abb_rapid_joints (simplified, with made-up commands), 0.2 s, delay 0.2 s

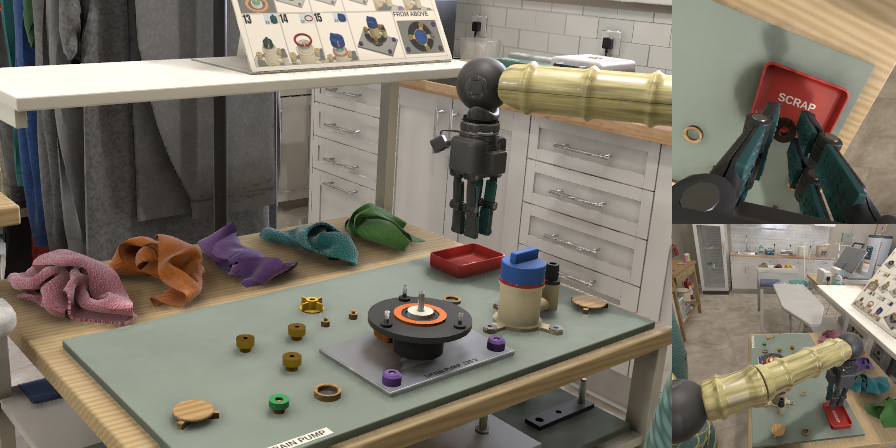R joints 137 60 45 86 -68 -89 25, 752 -548 98, 0 1 -100, -13 -99 -1, 20. Torso joints 406. Camera -42 660 533, 64 -71 -30, -73 -68 3
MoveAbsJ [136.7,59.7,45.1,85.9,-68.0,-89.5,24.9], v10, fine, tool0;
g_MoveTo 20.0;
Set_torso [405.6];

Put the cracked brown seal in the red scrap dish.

MoveAbsJ [136.5,59.5,44.6,84.6,-68.0,-89.2,25.8], v30, fine, tool0;
g_MoveTo 16.3;
